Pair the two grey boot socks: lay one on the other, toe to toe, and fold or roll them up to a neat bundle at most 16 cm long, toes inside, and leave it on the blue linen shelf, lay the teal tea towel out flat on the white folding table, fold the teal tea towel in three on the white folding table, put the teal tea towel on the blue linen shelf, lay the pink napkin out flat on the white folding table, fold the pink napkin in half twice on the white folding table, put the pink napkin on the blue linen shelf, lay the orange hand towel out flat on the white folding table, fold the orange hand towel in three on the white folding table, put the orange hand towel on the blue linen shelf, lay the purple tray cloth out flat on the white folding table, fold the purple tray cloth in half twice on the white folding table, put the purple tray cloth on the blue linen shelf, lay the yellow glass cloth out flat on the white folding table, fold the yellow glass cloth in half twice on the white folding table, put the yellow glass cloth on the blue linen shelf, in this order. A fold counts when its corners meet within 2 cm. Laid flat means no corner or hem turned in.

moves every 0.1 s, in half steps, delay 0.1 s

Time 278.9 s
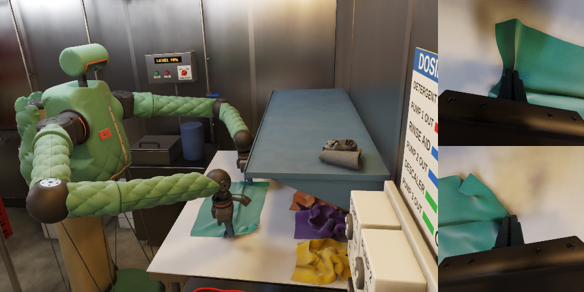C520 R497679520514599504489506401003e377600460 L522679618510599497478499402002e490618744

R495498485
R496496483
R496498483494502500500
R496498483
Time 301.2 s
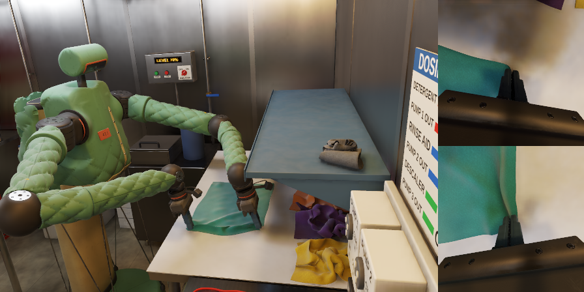C520 R459681540522597495480500402002e359604455 L522681533528596494481500402003e490620662

R497502503
hold
L500502503
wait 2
R498498506 L499498507498500499500
R501492508498502499500 L499492510498500496500
R501480514497502497500 L500482513497502495500
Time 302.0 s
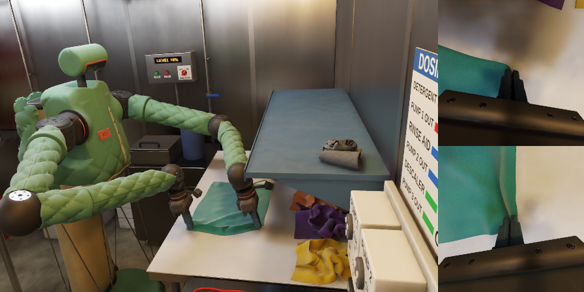C520 R459681540522597495480500402002e359604455 L522681533528596494481499402003e490620663

R500470518495500496500 L498474514495502493500
R500466521495502496500 L500470518495502493500
R500466524495502496500 L502470520495502490500
R504468529494502498500 L505472522494502492500
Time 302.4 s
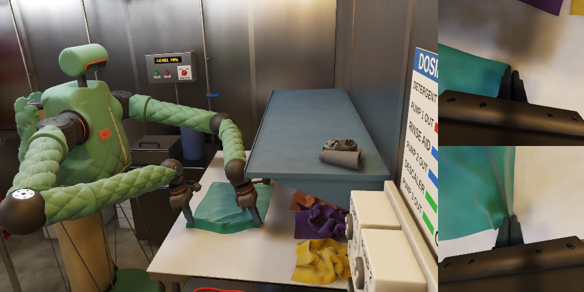C520 R460676543525597493479498402002e361603456 L522677536532594491480498402003e492618667

R504470535493502499500 L505474525492504494500
R508470543491504498500 L509474536491506495500
R511470552490504499500 L506472542491506495500e511496546
R512472560490506499500e583492532 L511472546490506494500
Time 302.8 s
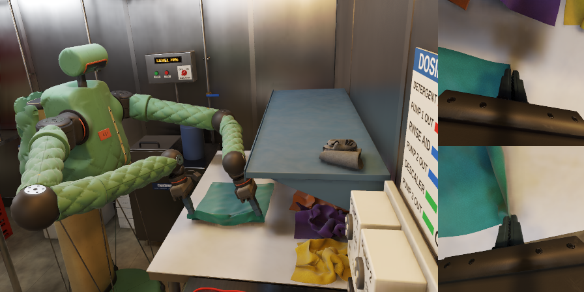C520 R461670550526596488477494403002e370602458 L524671541537592486477494403003e494617676

R511476564488506498500 L511474546488506495500
R509484563490504499500 L511482546488506498500
R509492557490504502500 L512492544492508501500
R511496554490504502500 L512496542492508503500
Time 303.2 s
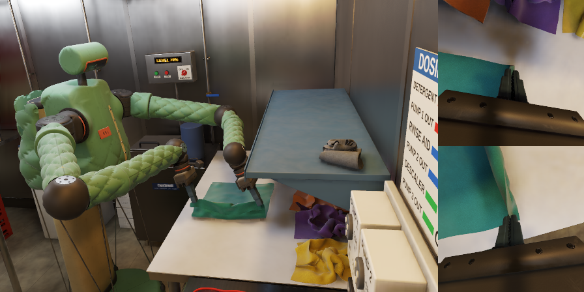C520 R464666563526594480473487405002e388601465 L526667551539589477473487405003e497615690

R511504554490504502500 L510504540493506505500
R509512555490506505500 L509508542492506506500
R509514555492506506500e573508549 L508508543492506506500
R508516549493504505500 L509512542494506508500e497518540
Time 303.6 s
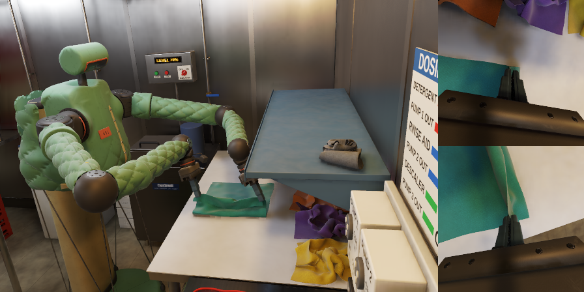C520 R466667574523593472470479407002e404602475 L529668560535589470468481407003e497618702

R509516542493502505500 L507514535495504509500
R507516535495502506500 L506512526496504507500
R505518528496502505500 L505516522498504506500
R503522524496502505500 L503518518496502507500
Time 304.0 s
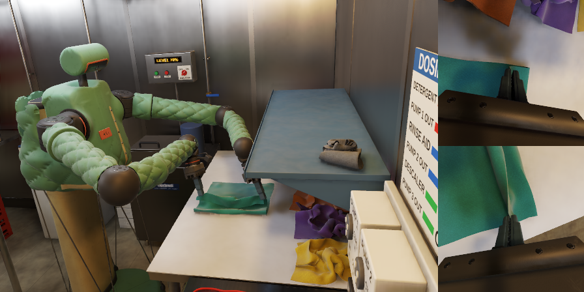C520 R468671584518593467469474409002e416604484 L531671567529589466467476409003e496621711

R502524523498502506500 L503520518496502507500
R502524523498502506500 L504520520498502506500
R502520523 L503516518498502506500
R501514517499502502500 L502512513499502504500
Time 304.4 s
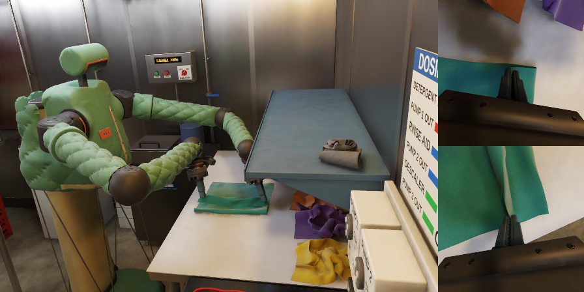C520 R470677588514593465469471410002e422607490 L532676571524590463466472410003e495624715

R501510511 L501508508499502504500
R499504504499500502500 L499504504
hold
hold
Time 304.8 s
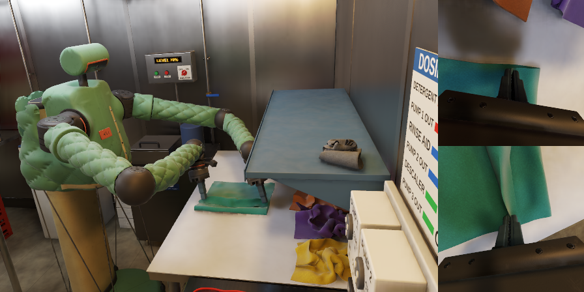C520 R470679591513593464469470410002e424609492 L533678573520590462466470411003e494626717

hold
hold
hold
L498498499
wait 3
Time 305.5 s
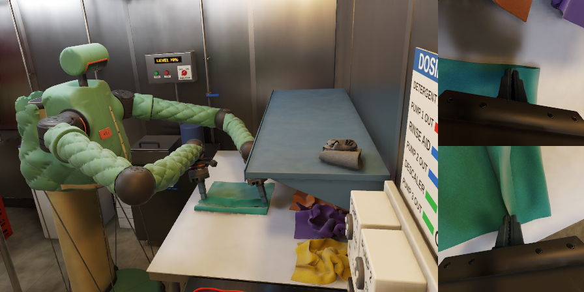C520 R470679590513593464469469410002e424609492 L533679573520590462466471411003e494626717

R497498503500500500515 L499498502500500500514
R498498506503500500505 L497498503504498498504
R499498507507498498511 L499500504507496498510
R501500508513496498500 L499502507511496496500
R502500513517496496520 L499500510515496495518
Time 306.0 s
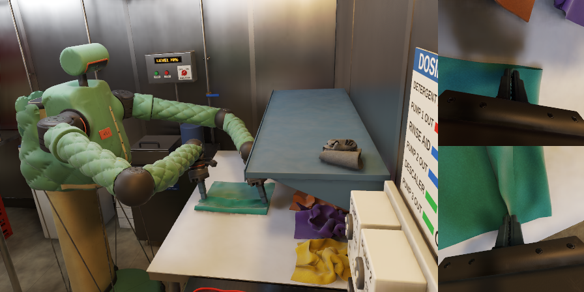C520 R470680591514594468470473409002e424609492 L533679573522592466468474409004e495626716

R501498514518496494500 L500498513517494496500e508480470
R501498514518496494524 L501496514518494494529
R501498517520496496500 L501496517520494496500
R502498520521496494507 L503494518521494494527
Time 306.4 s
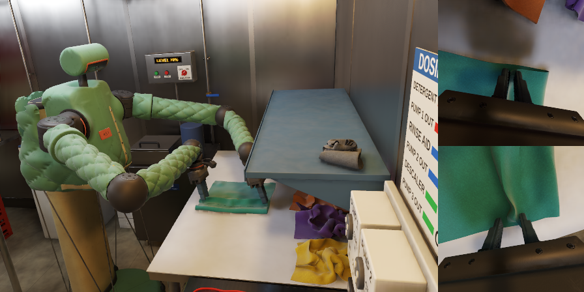C520 R471680594518597481472487405033e419612488 L534680576527594479470487405023e496621713

R503496521518496494500 L503494521518494494500
R503496521514496496500 L503496521514494496500
R503496524508498497500 L506498524
R503496524 L506498526503500500500
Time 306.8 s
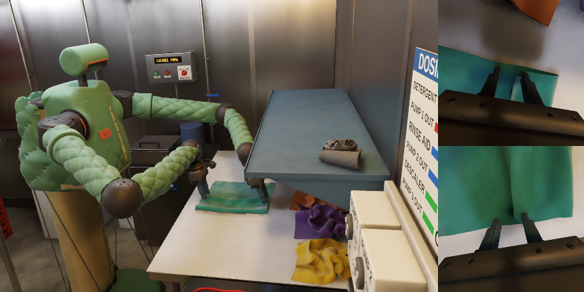C520 R472680598521598493474499403040e416615485 L535679580530595492474500403040e497617709

R504496527 L505498531
R507496529 L504496532
R507498529 L506496534
R505496531 L508496531e500498516
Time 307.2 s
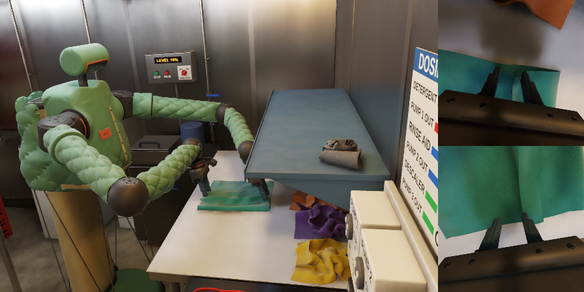C520 R473679604522597494474500403040e419616488 L536679586530595492474500403040e497617714

R507496529 L508498531
R505498525 L508496531
R503498521 L505496528
R502498520 L503496524
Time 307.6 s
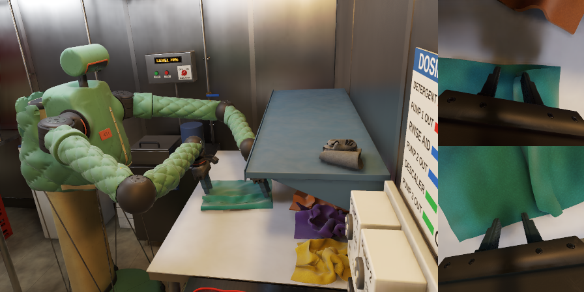C520 R475679609522597494474500403040e424617493 L538679593530595492474500403040e496616720

R501496517 L502494520
R500490516500500497500 L500488516500500497500
R498478512500500494500 L498480512500500494500
R495468512500500494500 L497472510500500494500
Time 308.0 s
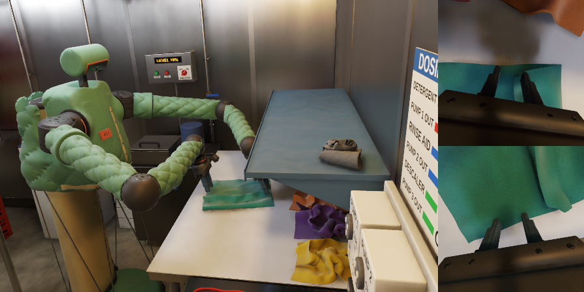C520 R475678613523597494474500403040e427617496 L539678597531595492474500403040e496616724

R497464513500500494500 L495466512500500494500
R497464516498500496500 L494466516500498494500
R495464525 L489466522498500496500e499486517
R493464533500500503500 L485464530498500499504
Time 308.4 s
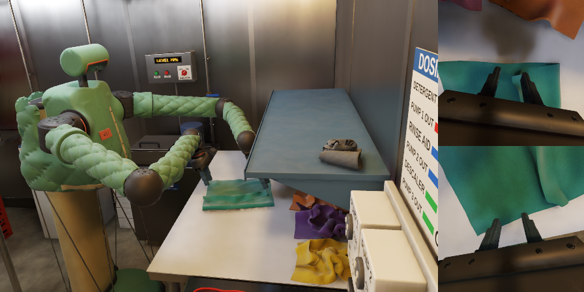C520 R475671616526596493474500403040e429613498 L538672600535593491475501403040e495613728

R495464540502500507500 L485462540498500499500
R498464543502498510500 L484466544
R499464544502500510500 L484464547501498498500
R496466541503500508504 L483466541
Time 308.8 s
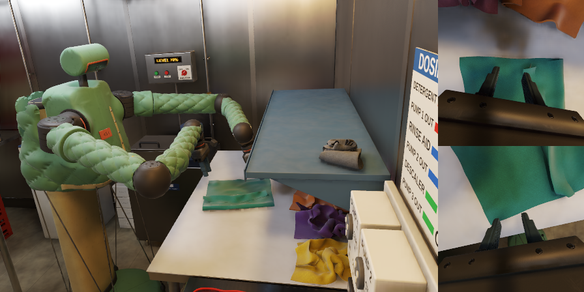C520 R475664625521598494475500403040e435610504 L535664608536593490474500403044e494609737

R497476529502500507500 L487474528
R499484517502500504497 L490482518
R498492506 L494490508500500500503
R496496502
